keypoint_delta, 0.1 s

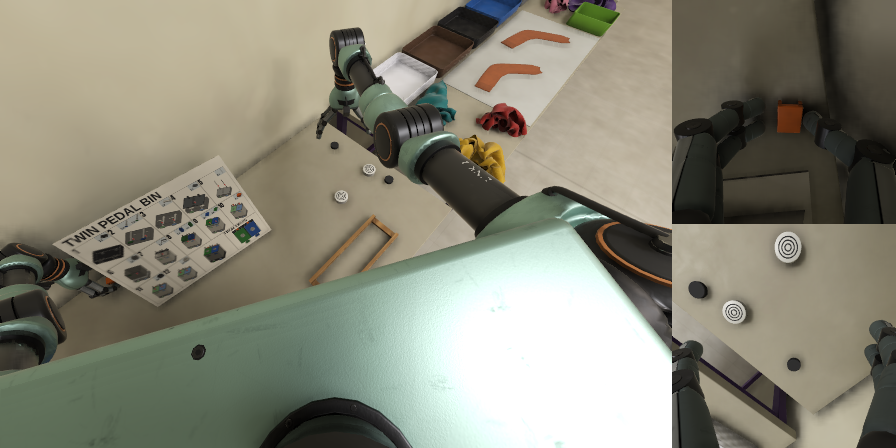R 27 546 581, 0 99 -13, -100 -1 -8, 126, tips 0 -84 140, 12 82 142, -12 83 141. L -733 738 136, 0 100 2, -48 -2 88, 34, tips 0 26 145, 12 -25 147, -12 -25 147. Base. Camera 756, 0 91 42, 100 0 0

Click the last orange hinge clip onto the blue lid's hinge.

R500500500500500500500500500t500500500i500500500m500500500 L500501500498500504502500496t500500500i500500500m500500500 B500500500
